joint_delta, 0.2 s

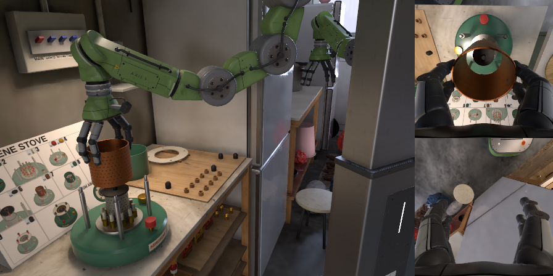R joints 14 -21 88 50 108 162 3, 465 -295 319, 0 0 -100, 0 100 0, 126, tips 18 -74 147, 18 74 147, -18 74 147, -18 -74 147. L joints 78 13 40 62 113 156 -16, 185 674 263, 0 0 -100, -62 78 0, 94, tips 19 56 147, 18 -54 147, -18 -54 147, -18 55 147. Torso joints 843. Base. Camera -591 726 542, 87 -37 -33, -41 -91 -4

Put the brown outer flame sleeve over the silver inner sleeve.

R500500502498499501499500 L499497476504552439555485t499486500i501526499m501526499r501472499 T499 B500500500
